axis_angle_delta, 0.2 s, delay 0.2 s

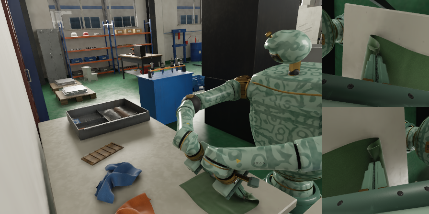R 498 -75 49, -55 1 -84, -84 0 55, 2. L 500 72 47, -55 0 -84, 84 1 -55, 2. Base. Camera 1004 447 570, -47 -82 -32, -85 52 -7

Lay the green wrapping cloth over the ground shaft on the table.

right position: 0.1 0.0 -0.2; rotation: -0.88 0.44 0.20 0.2; gripper: 0.4
left position: 0.1 0.1 -0.3; rotation: -0.16 0.92 0.35 0.3; gripper: 0.5
base: 0.0 0.0 0.0
